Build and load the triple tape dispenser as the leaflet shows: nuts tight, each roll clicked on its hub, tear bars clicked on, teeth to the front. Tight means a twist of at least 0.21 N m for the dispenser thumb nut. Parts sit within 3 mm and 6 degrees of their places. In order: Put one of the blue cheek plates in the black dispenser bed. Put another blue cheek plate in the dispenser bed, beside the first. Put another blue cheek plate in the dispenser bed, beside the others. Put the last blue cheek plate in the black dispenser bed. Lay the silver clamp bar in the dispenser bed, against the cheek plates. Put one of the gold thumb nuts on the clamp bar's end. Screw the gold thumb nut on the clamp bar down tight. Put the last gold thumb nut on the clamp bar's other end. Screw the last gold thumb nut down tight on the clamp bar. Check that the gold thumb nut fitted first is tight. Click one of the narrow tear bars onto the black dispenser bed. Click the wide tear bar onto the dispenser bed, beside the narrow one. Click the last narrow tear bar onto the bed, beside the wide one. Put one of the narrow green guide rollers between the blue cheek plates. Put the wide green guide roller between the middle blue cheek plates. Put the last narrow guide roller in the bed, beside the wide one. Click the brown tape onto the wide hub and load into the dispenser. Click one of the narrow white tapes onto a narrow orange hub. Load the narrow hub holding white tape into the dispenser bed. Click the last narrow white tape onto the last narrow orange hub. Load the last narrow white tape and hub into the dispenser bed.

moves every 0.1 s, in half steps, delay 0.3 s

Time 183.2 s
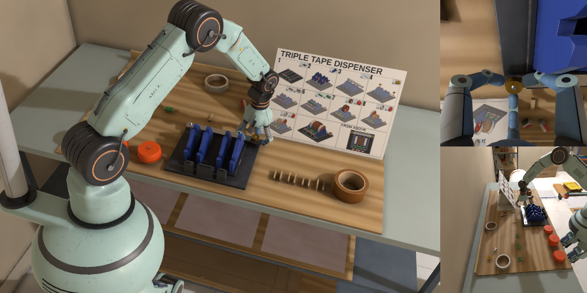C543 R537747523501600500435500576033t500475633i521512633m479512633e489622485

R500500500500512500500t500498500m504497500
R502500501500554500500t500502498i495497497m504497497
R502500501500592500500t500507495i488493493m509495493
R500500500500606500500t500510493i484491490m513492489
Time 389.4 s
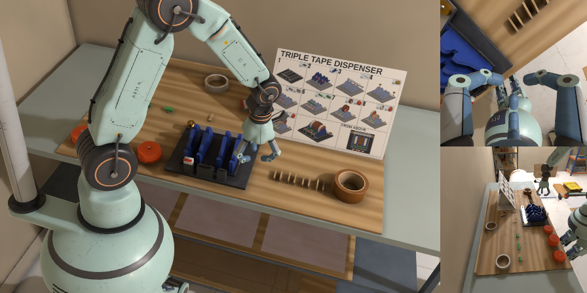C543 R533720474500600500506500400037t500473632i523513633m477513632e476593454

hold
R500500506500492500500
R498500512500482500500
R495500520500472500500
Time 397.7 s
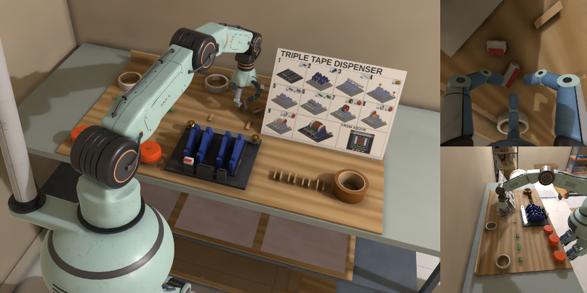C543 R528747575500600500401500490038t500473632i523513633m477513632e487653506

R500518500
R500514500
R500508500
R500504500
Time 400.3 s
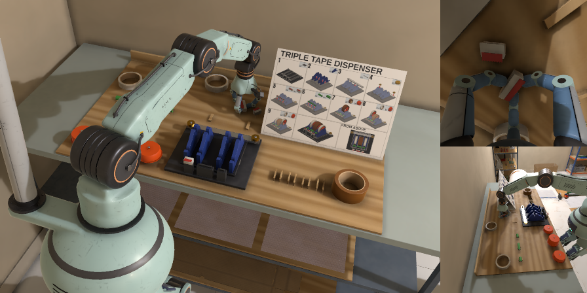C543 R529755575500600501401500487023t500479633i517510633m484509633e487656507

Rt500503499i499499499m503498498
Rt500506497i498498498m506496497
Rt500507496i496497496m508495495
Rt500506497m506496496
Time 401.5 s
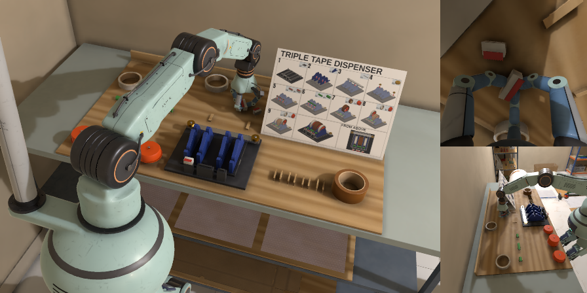C543 R528752575500600501401500487016t500480633i511508632m490508632e487656507

R491472489500534500500
R491472484500538500500
R489476482499538502500
R491480482499538502500
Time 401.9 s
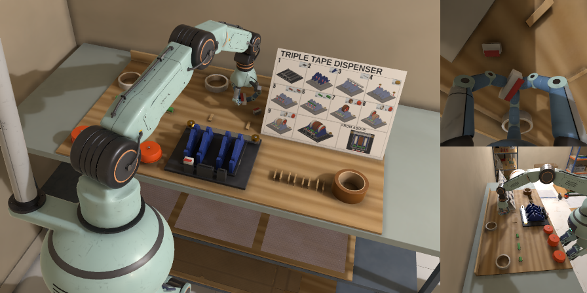C543 R527745574501600501400500503015t500480633i511507632m490508632e486649506

R491482484498538499500
R491482484498538499500i499495498m502493497
R491482484499536502500
R493482485499536502500
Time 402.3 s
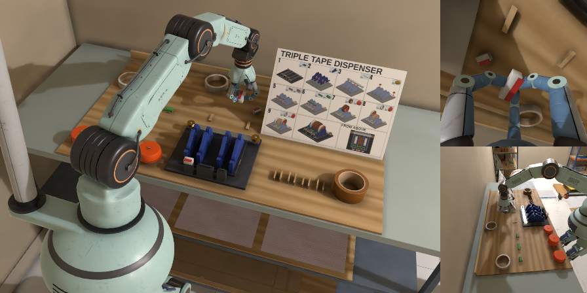C543 R525740570500600501405500532015t500480633i511507632m490508632e484641503

R492482487500538500500
R492484487500538500500
R492482487500538500500
R491484484497538501500
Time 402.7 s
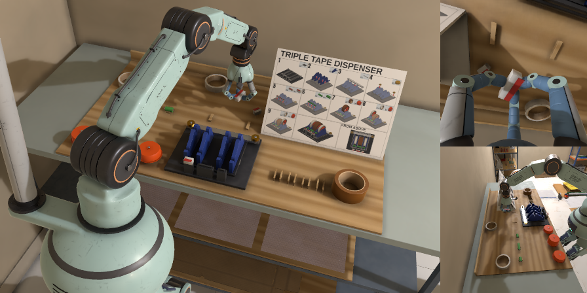C543 R523736567500600501418500558015t500479633i511507632m490507632e483635501

R491482484499538502500
R489484482500536500500
R489484482500536500500
R489486482499538502500
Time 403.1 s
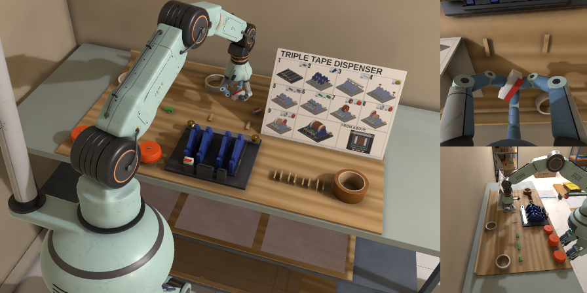C543 R521733564500600500439500579015t500479633i511507632m490507632e481629499

R492486480499538502500
R491488478498538499500
R489488477498538499500
R490492475500538500500
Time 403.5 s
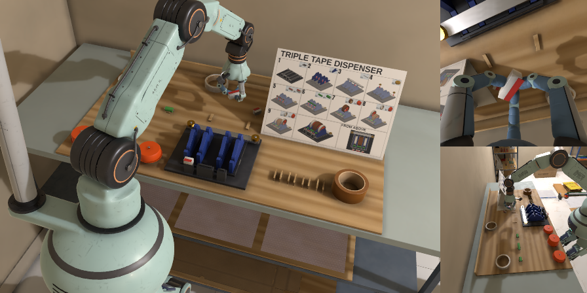C543 R519729560500600500464500593015t500479633i511507632m490507632e480624496

R490494473500538500500
R491494471500538500500
R491494471500538500500
R491494471499536502500
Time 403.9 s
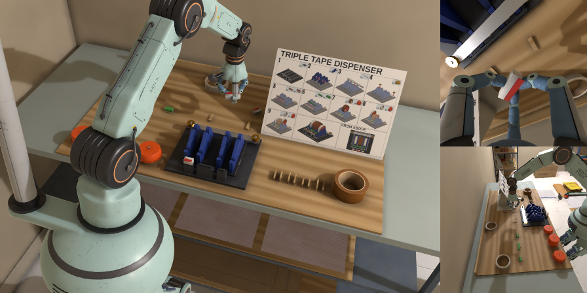C543 R517727555501600500492500600015t500479633i511507632m490507632e478619493

R491494470499538502500
R491492471500538500500
R489494471498538499500
R491494471498538499500
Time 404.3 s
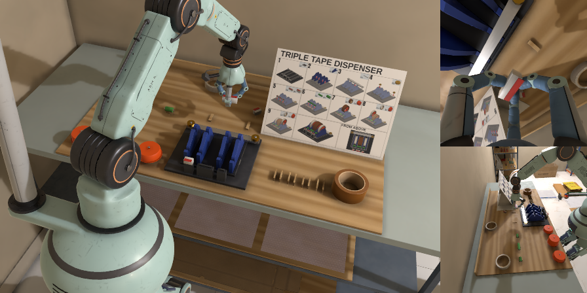C543 R515726549500600500521500598015t500479633i511507632m490507632e476614489

R489496471500538500500
R489494471500536500500
R489494471500538500500
R489494471499538502500
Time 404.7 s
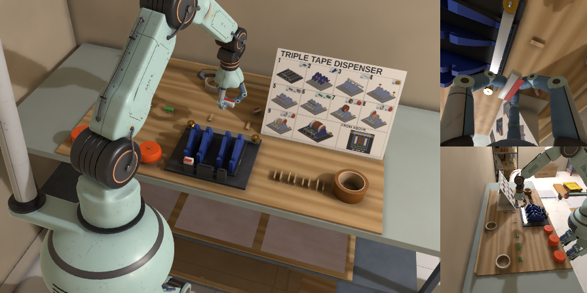C543 R513725542501600500548500588015t500479633i511507632m490507632e474609485

R489494471499538502500
R491494471500538500500
R491494471500538500500
R491492471500538500500
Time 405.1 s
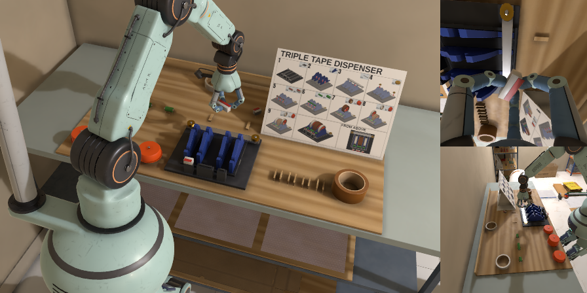C543 R510723536500600500571500570015t500479633i511507632m490507632e472605481

R491494471500538500500
R490494473500536500500
R488496473497536501500
R488498473497538501500
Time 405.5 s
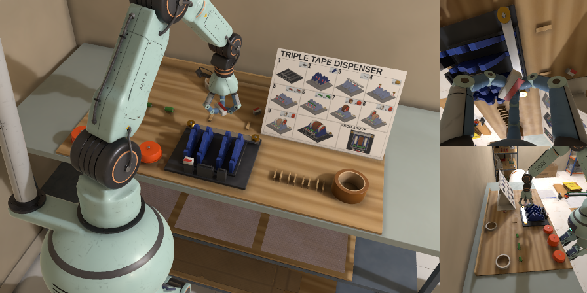C543 R508722530500600500589500546015t500479633i511507632m490507632e470601477

R491500471500538500500
R491500471500538500500
R491500470500538500500
R493502470500538500500
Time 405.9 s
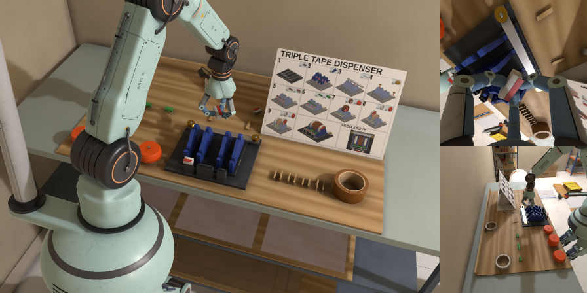C543 R506721523500600500598500519015t500479633i511507632m490507632e469598474

R494502475500538500500
R494502475500538500500
R496500475500538500500
R496500475500538500500t500506497m501494498
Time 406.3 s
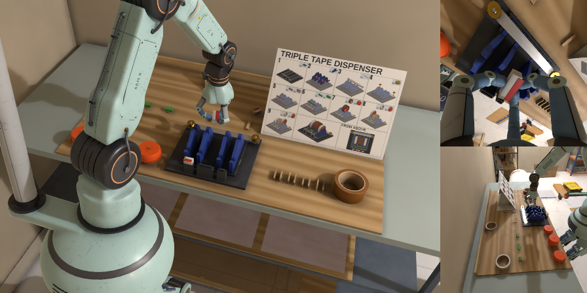C543 R505721517500600500600500490015t500479633i511507632m490507632e467596470

R494504475498536499500
R492504474498538499500
R492502474500538500500
R495500473500538500500
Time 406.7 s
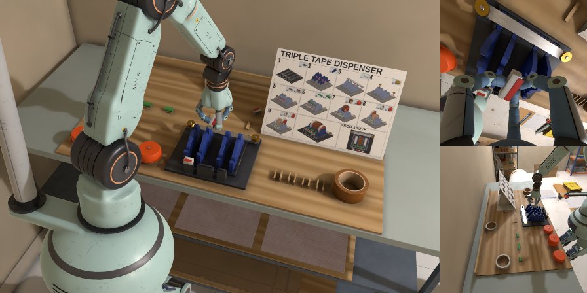C543 R504722511500600500593500462015t500479633i511507632m490507632e466594467

R495502473500538500500
R494502475500538500500
R493502477500538500500
R492502474500536500500
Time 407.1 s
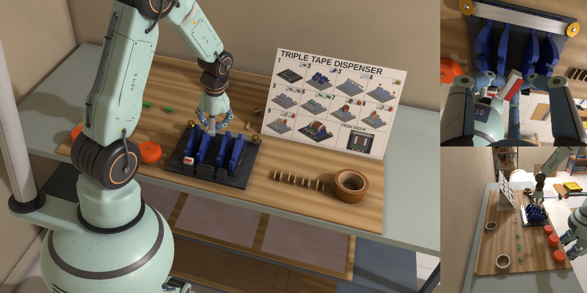C543 R502722505500600500578500437015t500479633i511507632m490507632e465592464

R492504474500538500500
R492504474500538500500
R492504474500538500500
R493504472500538500500
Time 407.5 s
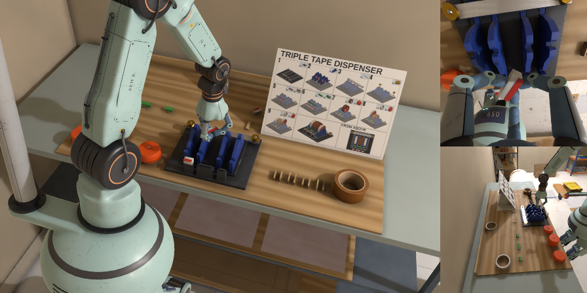C543 R501723499500600500557500418015t500479633i511507632m490507632e463591462

R493506470499538502500
R495508473500538500500
R495512477500536500500
R495516477500536500500
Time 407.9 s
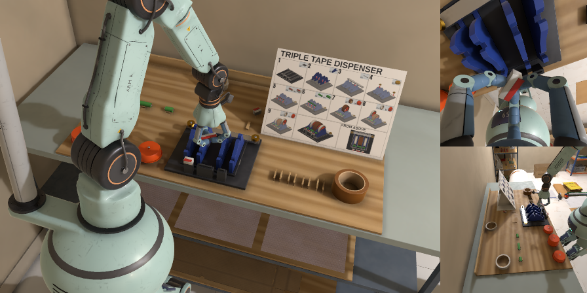C543 R499724493500600501530501405015t500479633i511507632m490507632e462590459

R495520477500538500500
R493526477500538500500
R491530476500536500500
R493534478500532500500
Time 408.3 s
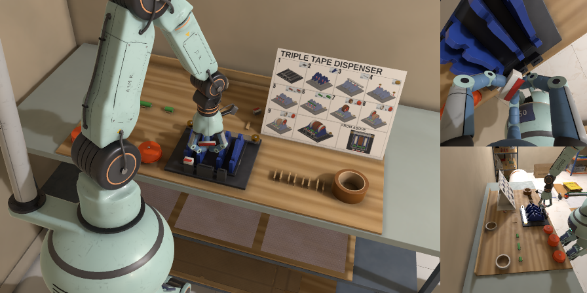C543 R498727488500600501502501400015t500479633i511507632m490507632e463590458

R496534486500526500500
R498532493500514500500
R499528497
R498516499
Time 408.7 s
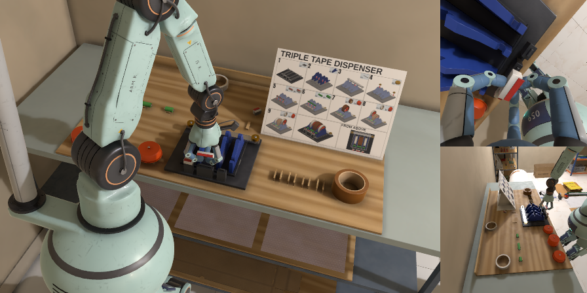C543 R496734483500600501476501403015t500479633i511507632m490507632e466591461

hold
R500500500
hold
hold
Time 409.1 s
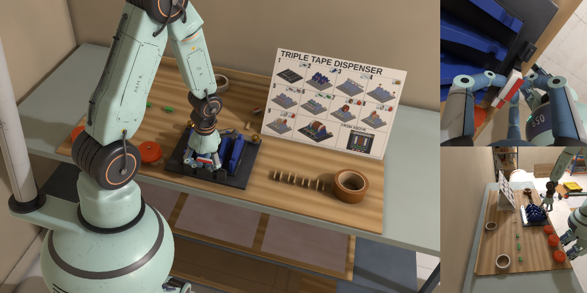C543 R496739482500600501472501404015t500479633i511507632m490507632e470594464

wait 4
R500502500
hold
R501502498
hold
R500500500
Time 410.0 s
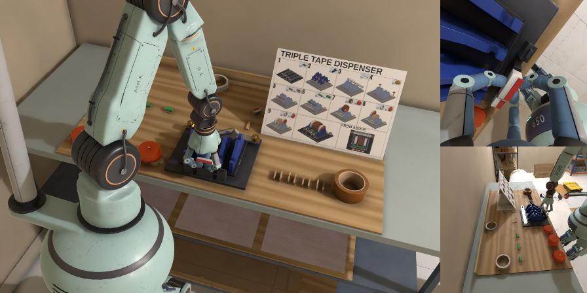C543 R496739482500600501472501404015t500479633i511507632m490507632e470594465

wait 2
R500502500
R500504500
R500504500
R500504500
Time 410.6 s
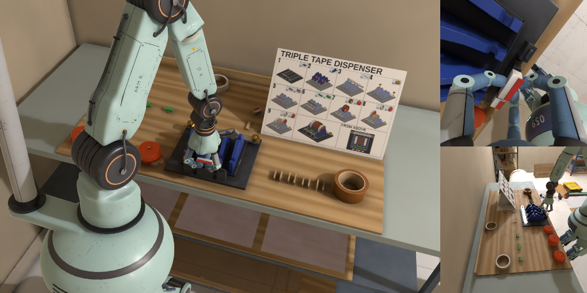C543 R496739482500600501472501404015t500479633i511507632m490507632e471595465

R500506500
R500506500
R500506500
hold
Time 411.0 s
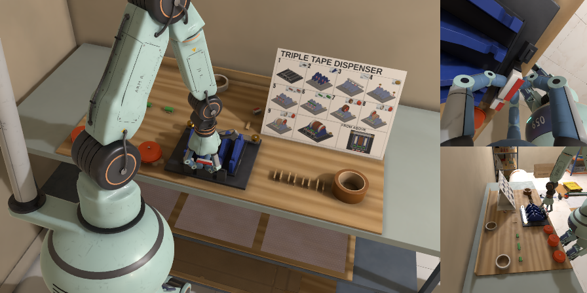C543 R496740482500600501472501404015t500479633i511507632m490507632e471595465

Ri496497496m505496496
hold
R499502502
hold
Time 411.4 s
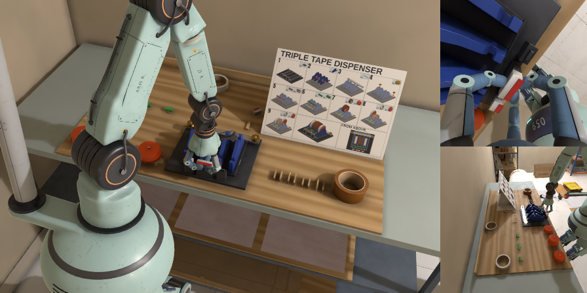C543 R496741482500600501472501404015t500479633i511507632m490507632e472596466

R500502500
R500502500i498496498m503495497
R500502500
hold
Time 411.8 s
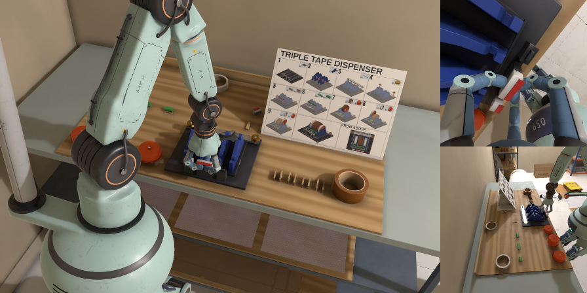C543 R496741482500600501472501404014t500480632i510508631m491508632e472596466

R500502500
hold
hold
Rt500507497i497495498m504494496
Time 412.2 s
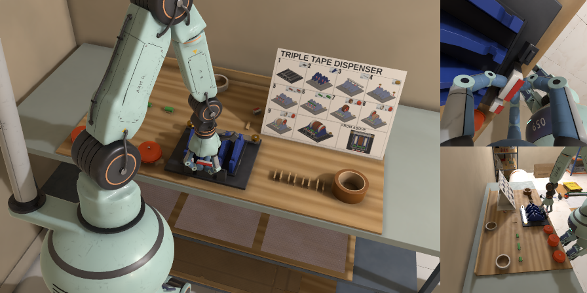C543 R496741482500600501472501404014t500480632i510508631m491508631e472596466

R500504500t500510495i493493495m508492493
R500506500t500510494i493492494m509491492
hold
R499506502m507491493
hold
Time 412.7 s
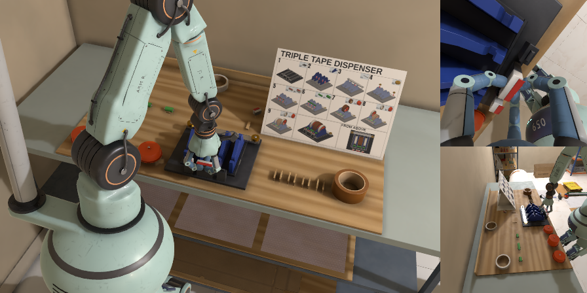C543 R496742482500600501472501404014t500480632i510508631m491508631e473596467

Rm505490494
R500506500
hold
R499508502
Ri496491495m504490495
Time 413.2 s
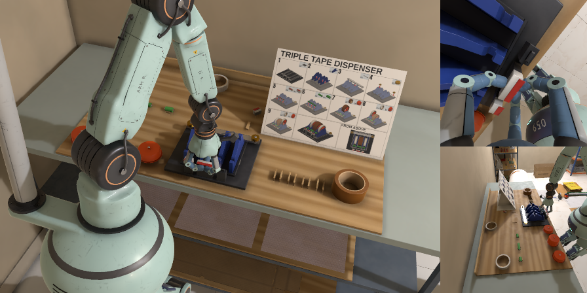C543 R496742482500600501472501404012t500480632i508508630m493508630e473597467

R499506502500500500500
hold
hold
R499508502
hold
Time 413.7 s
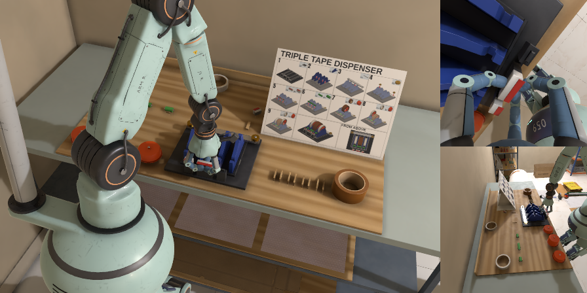C543 R496742482500600501472501404012t500480631i508508630m493508630e473597467

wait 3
Rt500511495i497491496m503490496
hold
hold
R499502502
R499504502
Rt500511494m502489496
R501502503
hold
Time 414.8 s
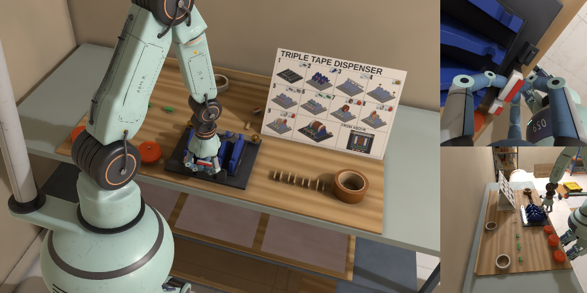C543 R496742482500600501472501404012t500480632i508508630m493508630e473597467

R502500501
R501498503
R501498503
R501496503
Ri498490495m501489495
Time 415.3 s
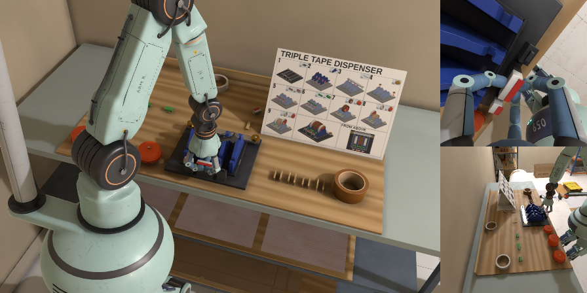C543 R496742482500600501472501404012t500480632i508508630m493508631e473597467

R502496501
hold
hold
R501496503
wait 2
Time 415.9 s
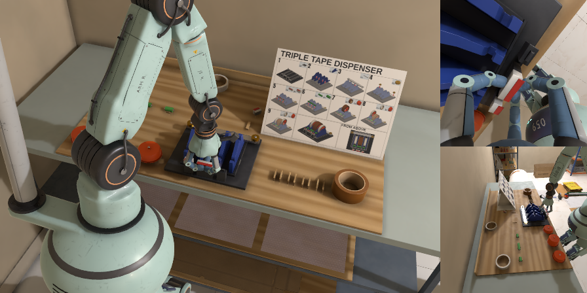C543 R496742482500600501472501404012t500480632i508507631m493507631e473596467

Rt500506497i499496498m502496498
R501498503t500500501i499500500m501500500
Rt500498500i502501500m498501500
Rt500495500i504502500m496502500
R500500500t500490499i513506500m486506500
Rt500490501i517507500m482507500
Rt500497500i515505501m484505501
Ri507502501m493502501
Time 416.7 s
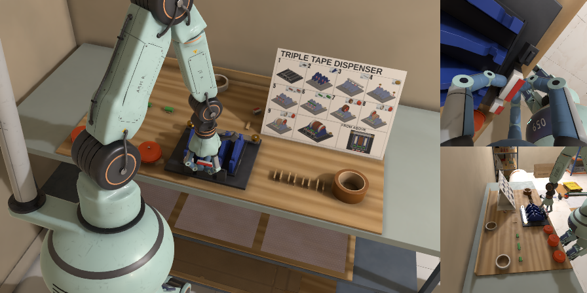C543 R496741482500600501472501404016t500478632i509509631m492509632e473596467

R500498500i501500501m499500501
R499484497t500501500i499499501
R498466499500498500500m501499500
R498456506500490500500
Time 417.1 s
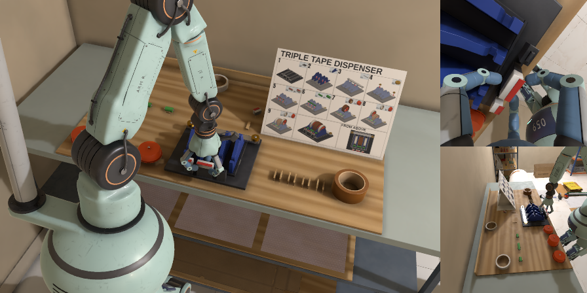C543 R496741482500600501472501404043t500471632i525515632m475515632e473596467

R500454513498482499500
R501456522497474501500
R503460528499466502500
R507468530500462500500
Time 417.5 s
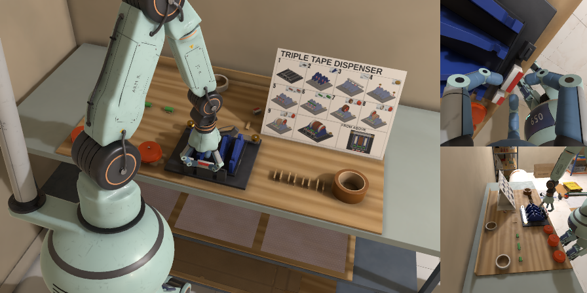C543 R496735483500600502475502403041t500472632i524514633m476514633e468592462

R506478525498464499500
R506482525500464500500
R508486526500464500500
R509490529500462500500
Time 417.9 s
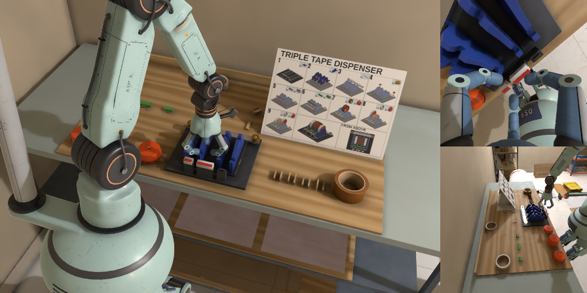C543 R497727488500600501499501400040t500472632i524514633m476514633e462589458

R509494530500464500500
R509496530499464502500
R509500529500464500500
R508500526500464500500
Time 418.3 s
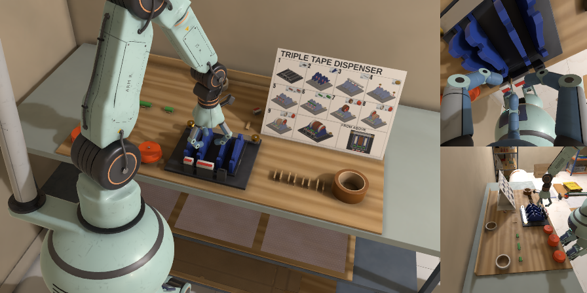C543 R498723494500600500527500404040t500472632i524514633m476514633e462589459

R508498526500464500500
R508498526502462501500
R508500526502462501500
R508498526500464500500
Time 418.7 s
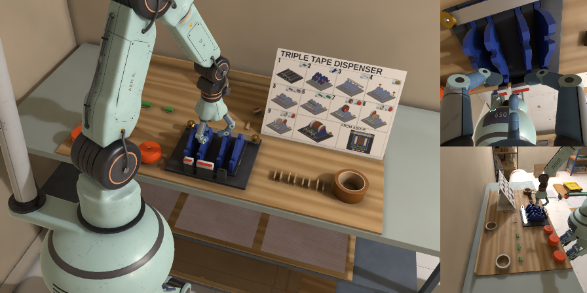C543 R500723501500600499552500415040t500472632i524514633m476514633e463591462

R507498528500464500500
R507498528500464500500
R510498527500464500500
R510500525500464500500
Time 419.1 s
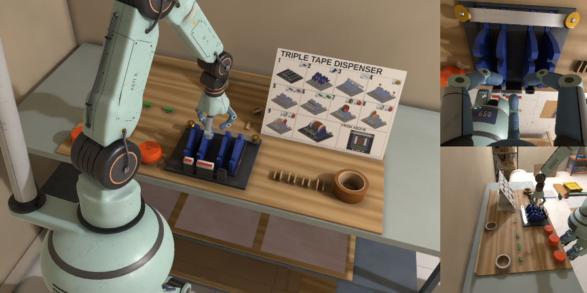C543 R502722507500600500574500433040t500472632i524514633m476514633e465593465

R509500524500464500500
R509498524502464501500
R510498525502464501500
R510498527500462500500
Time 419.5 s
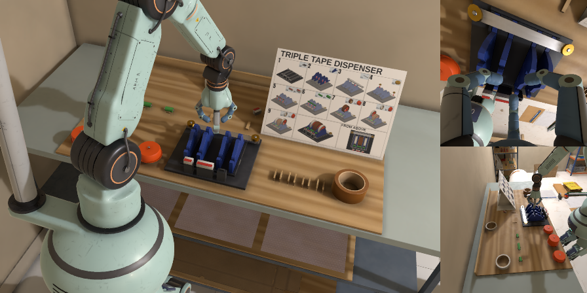C543 R504722513500600499590500456040t500472632i524514633m476514633e466595468

R509498529500462500500
R509500529500464500500
R510502527500464500500
R510502527500464500500
